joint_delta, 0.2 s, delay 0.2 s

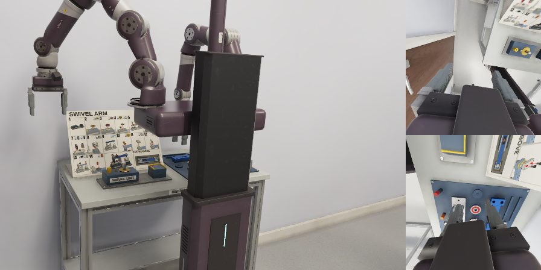R joints -15 28 44 99 3 8 -94, 359 -106 139, 0 1 -100, 96 27 0, 53. L joints 54 19 14 112 0 35 -54, 268 475 312, 0 0 -100, 0 -100 0, 94. Torso joints 854. Base. Camera -1060 650 551, 83 -52 -23, -51 -86 7

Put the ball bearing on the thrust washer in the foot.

R655540485481459494252500 L500501500499499500501500 B500500500
